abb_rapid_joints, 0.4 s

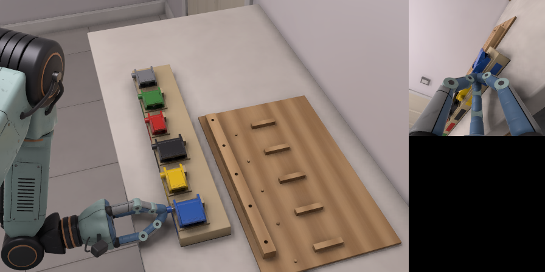R joints -65 65 136 -113 108 19, 311 251 43, 100 3 2, 2 0 -100, 0, tips 0 -6 146, 5 3 147, -5 3 146. Torso joints 280. Base. Camera 280 -265 794, 16 67 -73, 97 -23 0
MoveAbsJ [-64.7,65.2,135.7,-112.8,107.5,18.9], vmax, fine, tool0;
g_MoveTo 0.0;
Set_thumb [0.0,-5.7,146.5];
Set_index [4.9,3.0,146.6];
Set_middle [-5.3,3.1,146.3];
Set_torso [280.0];
Set_base [0.0,0.0,0.0];

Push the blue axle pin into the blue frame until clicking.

MoveAbsJ [-63.7,65.0,135.4,-114.0,107.7,18.4], vmax, fine, tool0;
g_MoveTo 31.9;
Set_thumb [0.0,17.2,131.5];
Set_index [-24.3,-13.8,122.0];
Set_middle [23.1,-13.6,122.5];
Set_base [0.0,0.1,0.0];
